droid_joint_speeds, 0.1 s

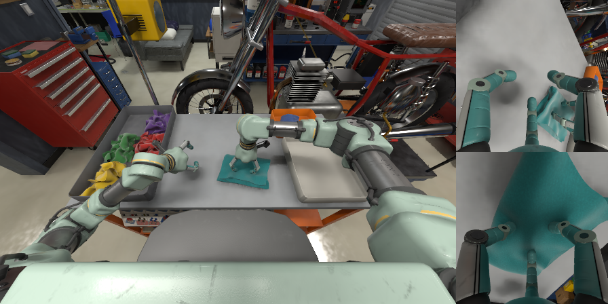R joints 75 23 -93 99 105 -100 -64, 469 -71 910, 0 0 -100, -99 15 0, 62, tips 0 -39 147, 33 19 146, -34 19 146. L joints 25 39 -40 136 54 -103 -107, 475 164 973, 67 -21 -71, 68 -21 70, 59, tips 0 38 146, 33 -19 146, -32 -19 146. Torso joints 459. Base. Head 0 52. Camera 101 1 1488, 61 0 -79, 0 -100 0

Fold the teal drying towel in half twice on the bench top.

[0.00, 0.23, -0.04, 0.39, -0.05, -0.01, 0.05, 0.56, 0.000, 0.000, 0.000, 0.000, 0.000, 0.000, 0.000, 0.000, 0.000, 0.00, 0.00, 0.00, 0.00, 0.00, 0.00, 0.00, 0.58, 0.000, 0.000, 0.000, 0.000, 0.000, 0.000, 0.000, 0.000, 0.000, 0.000, 0.000, 0.000, 0.00, 0.00, 0.00]
